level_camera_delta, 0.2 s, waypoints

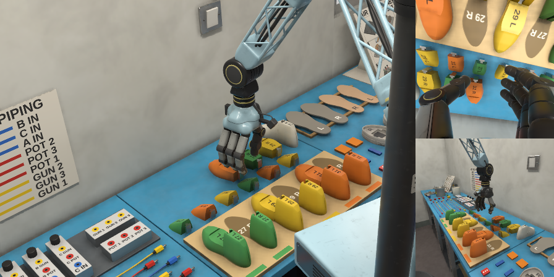R 25 947 1413, -3 100 0, -64 -2 -77, 67, tips 0 -43 176, 30 50 178, 0 47 178, -30 49 178. Camera 1067, -5 53 85, 100 9 0

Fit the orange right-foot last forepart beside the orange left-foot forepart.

R479511539500500500501t500500500i500500500m500500500r500500500
